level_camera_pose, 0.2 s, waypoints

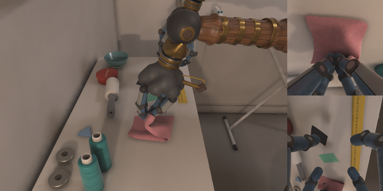R 98 373 797, -31 95 2, 62 22 -75, 90, tips 0 -55 179, 55 0 179, 0 54 179, -55 0 179. L 1 443 532, -31 95 4, 56 21 -80, 2, tips 0 9 183, 10 0 184, -3 -13 182, -14 -3 182. Camera 504, -2 58 82, 100 3 0
R525593449469595502562522425090t500500500i500500500m500500500r500500500 L500611383469595504556521420002t500500500i500500500m500500500r500500500

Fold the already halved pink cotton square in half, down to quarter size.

L496614384473596505556520420000t500482490i475500487m503524486r523504487
